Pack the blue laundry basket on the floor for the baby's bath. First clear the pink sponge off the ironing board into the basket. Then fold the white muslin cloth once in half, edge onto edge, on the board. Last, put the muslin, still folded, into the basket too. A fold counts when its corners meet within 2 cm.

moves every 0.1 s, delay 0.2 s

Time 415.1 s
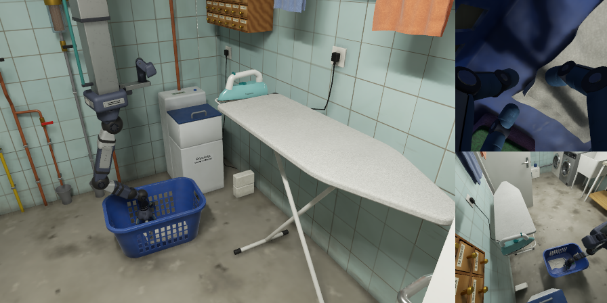C528 R365855668499600503537504407121t500472647i530500647m500609633r471500647e320750640

R500511500
R500510500
R500510499
R499509499
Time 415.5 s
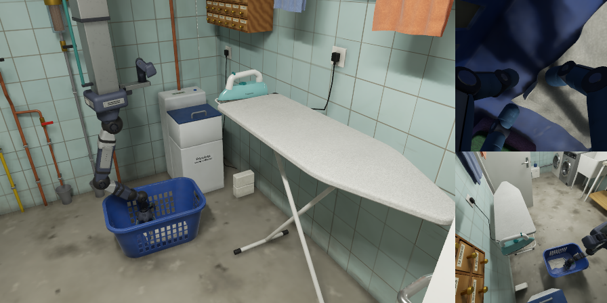C528 R365858667498600503537504407121t500472647i530500647m500609633r471500647e322751641

R499505500
R500502500
hold
hold
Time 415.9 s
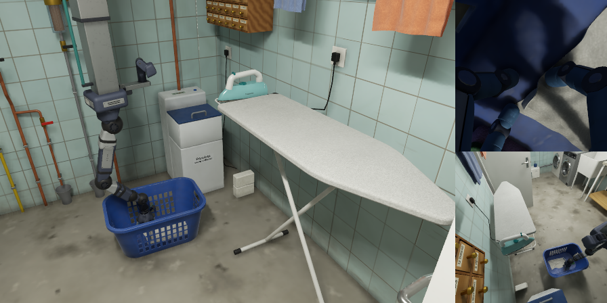C528 R365861667499600503537504407121t500472647i529500646m500609633r471500646e324751642

Ri493500501
hold
Ri493500501
R498502499i493500501
Ri493500501
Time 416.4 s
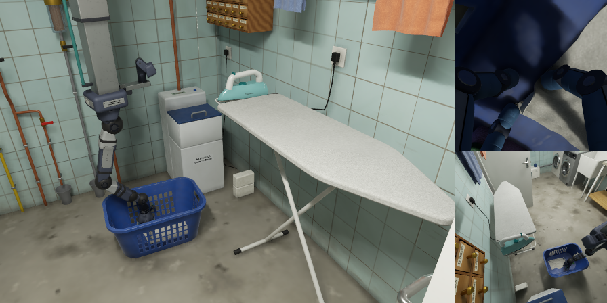C528 R365861667499600503537504407121t500472647i523500646m500609633r471500646e324751642

hold
Ri498500500
hold
hold
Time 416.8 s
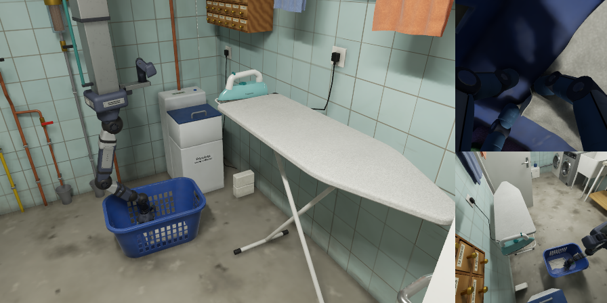C528 R365861667499600503537504407121t500472647i515500646m500609633r471500646e324751642

hold
R499496500i501500501
R499490500
R499486499
R500485500
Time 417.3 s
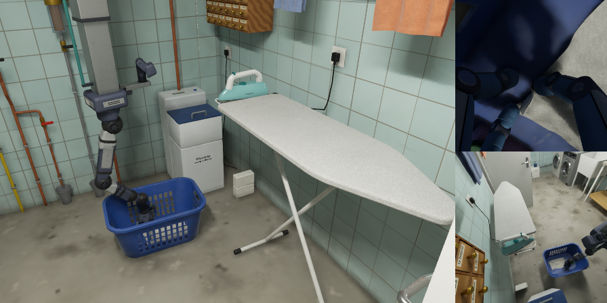C528 R365859667498600503537504407121t500472647i516500647m500609633r471500646e322751642

R500486500
R500487500
R500492500
hold
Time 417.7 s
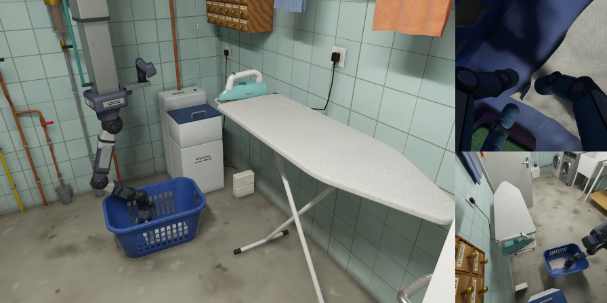C528 R365854667499600503537504407121t500472647i516500647m500609633r471500646e320750640

hold
R500500500
hold
Ri496500500r507500501
hold
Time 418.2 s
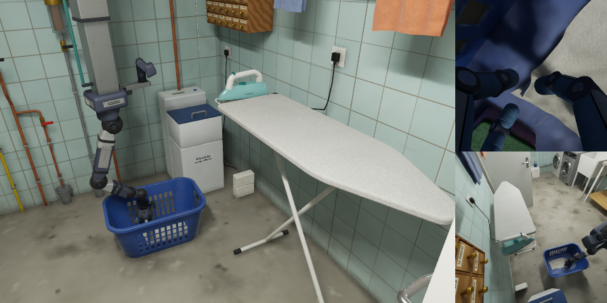C528 R365852667499600503537504407121t500472647i516500647m500609633r471500646e318749640

hold
Rr507500501
Rr507500501
Rr508500500
